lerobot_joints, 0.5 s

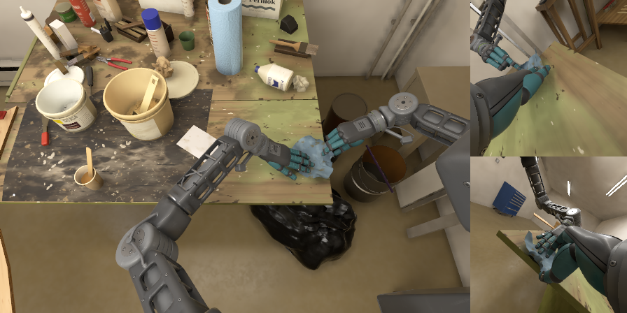R joints 60 45 -78 81 142 -62 -94, 505 -101 827, -9 50 -86, -16 85 51, 27, tips 15 18 125, 15 76 125, 6 44 74, -10 40 66. L joints 47 34 -59 93 83 -71 -62, 502 73 782, 12 1 -99, 24 97 4, 36, tips 56 -104 74, 26 -148 90, 4 -161 92, -18 -147 94. Torso joints 358. Base. Camera 145 215 1587, 46 -3 -89, -13 -99 -4
{"right_j1.pos": 60.0, "right_j2.pos": 45.4, "right_j3.pos": -78.4, "right_j4.pos": 80.8, "right_j5.pos": 142.4, "right_j6.pos": -62.0, "right_j7.pos": -94.0, "right_grip.pos": 28, "right_thumb_x.pos": 14.6, "right_thumb_y.pos": 17.6, "right_thumb_z.pos": 124.8, "right_index_x.pos": 15.2, "right_index_y.pos": 76.0, "right_index_z.pos": 125.4, "right_middle_x.pos": 6.3, "right_middle_y.pos": 43.8, "right_middle_z.pos": 74.5, "right_ring_x.pos": -9.8, "right_ring_y.pos": 40.4, "right_ring_z.pos": 66.4, "left_j1.pos": 47.4, "left_j2.pos": 34.4, "left_j3.pos": -59.0, "left_j4.pos": 92.6, "left_j5.pos": 83.0, "left_j6.pos": -70.8, "left_j7.pos": -62.4, "left_grip.pos": 37, "left_thumb_x.pos": 55.9, "left_thumb_y.pos": -103.8, "left_thumb_z.pos": 74.4, "left_index_x.pos": 26.4, "left_index_y.pos": -148.5, "left_index_z.pos": 90.3, "left_middle_x.pos": 4.4, "left_middle_y.pos": -160.8, "left_middle_z.pos": 91.8, "left_ring_x.pos": -18.2, "left_ring_y.pos": -146.9, "left_ring_z.pos": 94.5, "t1.pos": 357.9, "forward.pos": 0.0, "left.pos": 0.0, "turn_left.pos": 0.0}

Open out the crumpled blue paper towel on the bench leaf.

{"right_j1.pos": 59.5, "right_j2.pos": 45.1, "right_j3.pos": -78.5, "right_j4.pos": 81.3, "right_j5.pos": 142.0, "right_j6.pos": -61.1, "right_j7.pos": -93.9, "right_grip.pos": 14, "right_thumb_x.pos": 15.7, "right_thumb_y.pos": 26.5, "right_thumb_z.pos": 124.8, "right_index_x.pos": 15.3, "right_index_y.pos": 66.2, "right_index_z.pos": 125.4, "right_middle_x.pos": 6.2, "right_middle_y.pos": 43.8, "right_middle_z.pos": 73.8, "right_ring_x.pos": -9.7, "right_ring_y.pos": 40.4, "right_ring_z.pos": 66.7, "left_j1.pos": 48.1, "left_j2.pos": 33.8, "left_j3.pos": -61.5, "left_j4.pos": 92.0, "left_j5.pos": 79.4, "left_j6.pos": -72.1, "left_j7.pos": -60.2, "left_grip.pos": 21, "left_thumb_x.pos": 55.9, "left_thumb_y.pos": -103.8, "left_thumb_z.pos": 74.5, "left_index_x.pos": 27.5, "left_index_y.pos": -140.0, "left_index_z.pos": 100.4, "left_middle_x.pos": 4.9, "left_middle_y.pos": -138.4, "left_middle_z.pos": 115.3, "left_ring_x.pos": -16.9, "left_ring_y.pos": -143.0, "left_ring_z.pos": 100.7, "t1.pos": 356.9, "forward.pos": 0.0, "left.pos": 0.1, "turn_left.pos": 0.0}
